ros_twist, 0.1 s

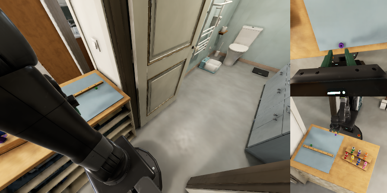R 373 17 88, 0 1 -100, -5 -100 -1, 35. Base. Head -45 48. Camera -114 -56 576, 47 -47 -74, -71 -71 0

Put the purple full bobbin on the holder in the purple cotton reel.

twist: {linear: {x: -0.016, y: -0.032, z: -0.102}, angular: {x: 0.00, y: 0.00, z: 0.00}}
gripper: {position: 0.035}
cmd_vel: {linear: {x: 0.000, y: 0.000}, angular: {z: 0.00}}
head: {pan: 0.00, tilt: 0.00}
